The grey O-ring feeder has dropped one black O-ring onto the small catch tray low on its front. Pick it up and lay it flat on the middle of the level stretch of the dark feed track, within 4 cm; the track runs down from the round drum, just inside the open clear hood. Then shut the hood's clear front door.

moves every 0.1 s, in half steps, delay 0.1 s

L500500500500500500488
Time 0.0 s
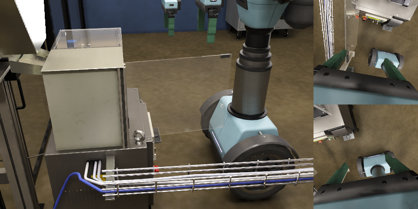C529 R512599581500600500489500599110e523558653 L536576492500600500488500599110e609521474

L501506506500500504500
L501518517499498512466
L501532528496496521500
L501546532494494531472
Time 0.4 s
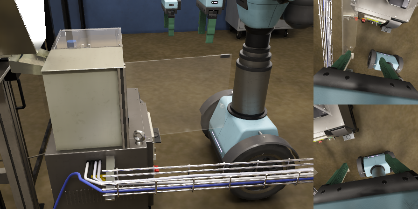C529 R512599581500600500489500599110e523558653 L536580495491600499487500599076e612526472

L505554526495492533500
L507560521495492533500
L504566514495492533483e529692502
L499578512493488534500
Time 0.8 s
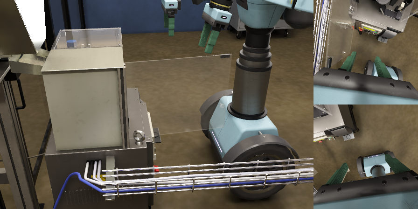C529 R512599581500600500489500599110e523558653 L537592500467594494481500598041e619560469

L496588511493486529489
L483592527494486522500
L475594537496488515500e489550516
L466588543496490511500e466574526
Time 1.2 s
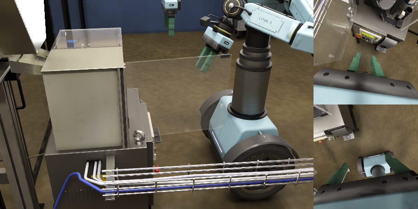C529 R512599581500600500489500599110e523558653 L535612505452587486471500596030e623578474

L462588547498490505495e454594540
L461586550499490503500
L461588550499490503500
L462590552497490503500
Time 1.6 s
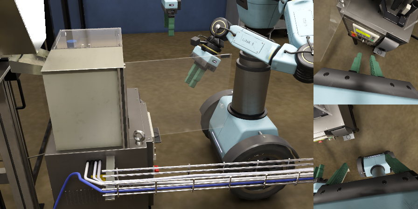C529 R512599581500600500489500599110e523558653 L526631516451585481464500593025e613599485

L462590552497490503496
L458592553499490503500
L457590552499490503500
L460590548497492503500
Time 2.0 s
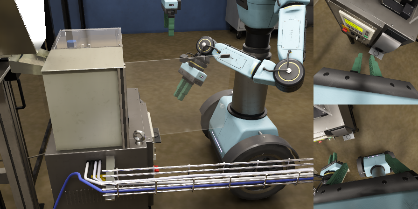C529 R512599581500600500489500599110e523558653 L517651528450584476457500590021e606614501

L461594541499492503497
L460598528499494503500
L458602518499496503500e472522550
L460600509501496502500e468514542
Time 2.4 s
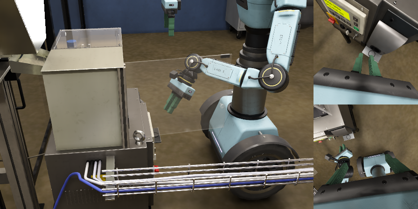C529 R512599581500600500489500599110e523558653 L508672536450582473453500588018e600621514

L461592502
L472576497
L483552492
L492528492
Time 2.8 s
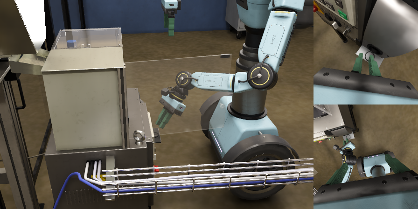C529 R512599581500600500489500599110e523558653 L501688536450582473452500588018e594623522

hold
hold
hold
hold
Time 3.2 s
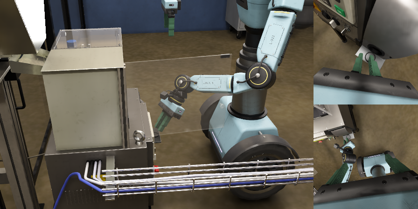C529 R512599581500600500489500599110e523558653 L501689536450582473452499588018e594623522

L501500497
L500500496
hold
hold
hold
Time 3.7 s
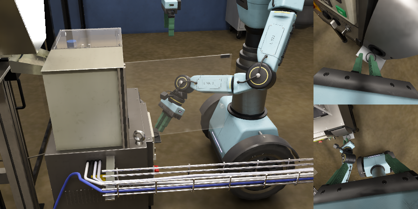C529 R512599581500600500489500599110e523558653 L501689535450582473452499588018e594623522

L494510501500500500503
L487520499500500500497
L484524498
L487526499
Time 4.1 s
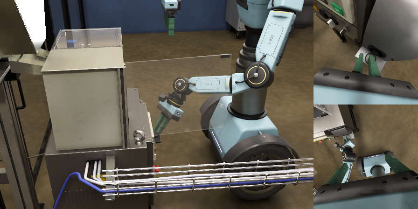C529 R512599581500600500489500599110e523558653 L499692535450582473452500588015e591623524

L489522500
L496518500
L497514499
L500512500
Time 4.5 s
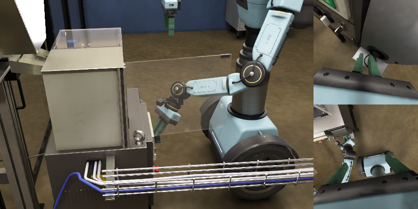C529 R512599581500600500489500599110e523558653 L497697535450582473452500588015e589623526

L500506500
L500504500
L500504500500500500484
L500506500
L502506499
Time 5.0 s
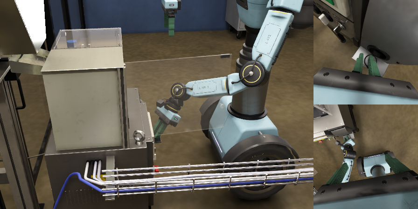C529 R512599581500600500489500599110e523558653 L497697535450582472452500588009e589623527

hold
hold
hold
L501502502
L503496501
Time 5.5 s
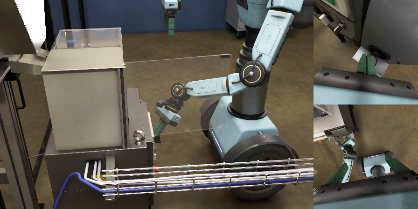C529 R512599581500600500489500599110e523558653 L497697535450582472452500588002e589623527

L507490501
L516484502
L525470502
L531450502
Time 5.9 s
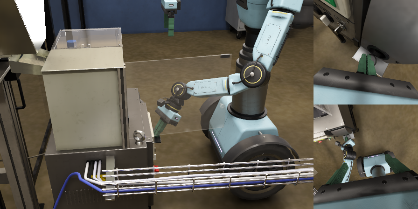C529 R512599581500600500489500599110e523558653 L498696535449581473452499588002e592623525

L523424497499506498500e526488449
L509416485500514496500
L500404480502518495500
L494396481502520495500
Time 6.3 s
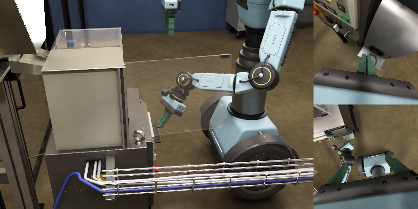C529 R512599581500600500489500599110e523558653 L502679534449583476458500591002e596620513

L489398481500520496500
L489400479500520496500
L482398475500522496500
L474402474502520495500e470452452
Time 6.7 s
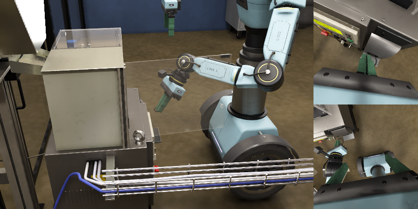C529 R512599581500600500489500599110e523558653 L500657529449585485472501596002e594612502

L457410473502518495500
L442424473502518495500
L422450471501514497500
L408476470500510500500
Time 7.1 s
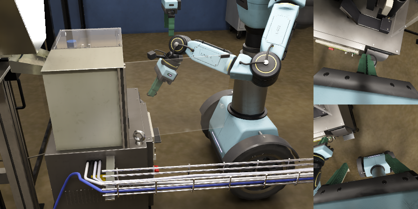C529 R512599581500600500489500599110e523558653 L490639523451587493485500599002e582603498

L404500470
L408514470
L427520478500500500500
L450516485
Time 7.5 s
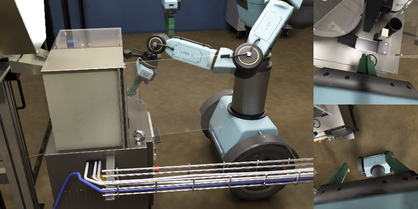C529 R512599581500600500489500599110e523558653 L470640517451587495489500599002e568599506

L474510492
hold
hold
hold
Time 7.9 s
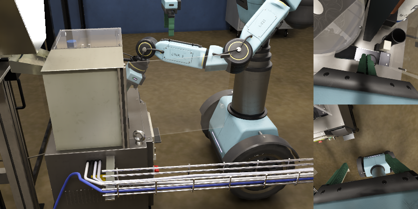C529 R512599581500600500489500599110e523558653 L465641516451587495489500599002e566598507

L489512496500500500508
L482520493
L483520496
L489514496
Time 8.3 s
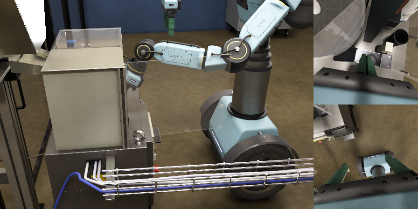C529 R512599581500600500489500599110e523558653 L462644515451587495489500599003e563598510

L496512495
L497510499
L496508502
L494506501
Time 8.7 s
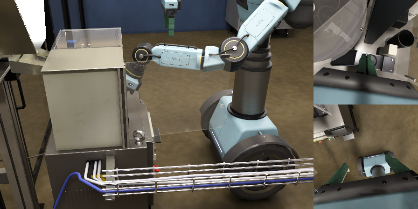C529 R512599581500600500489500599110e523558653 L461646514451587494489500599003e563598511

L494504501
L491504500501500502515
L491504500501500502508
hold
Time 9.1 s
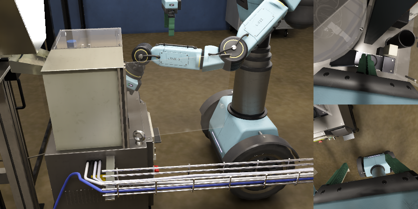C529 R513599581500600500489500599110e523558653 L461647514451587495489500599010e562597511

hold
L497502499
L500496500
L504488500
L516472502
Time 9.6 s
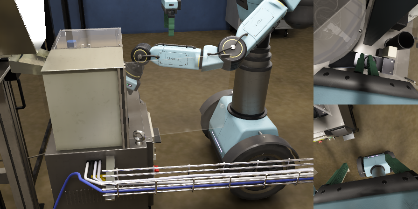C529 R512599581500600500489500599110e523558653 L460646514451587495489500599011e562597511

L530460504
L549458507
L560464508
L544478505
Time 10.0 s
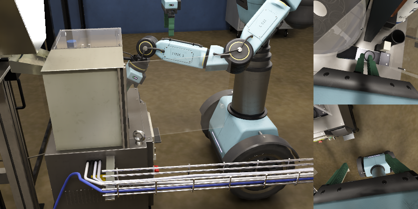C529 R512599581500600500489500599110e523558653 L468638515450587495489500599011e570599504

hold
hold
hold
hold
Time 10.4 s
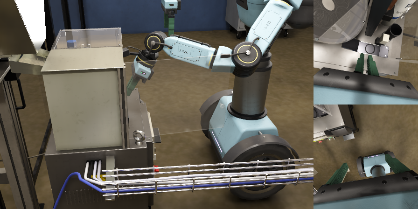C529 R512599581500600500489500599110e523558653 L472636516451587495489500599011e571599502

hold
L501500502
L499500503
hold
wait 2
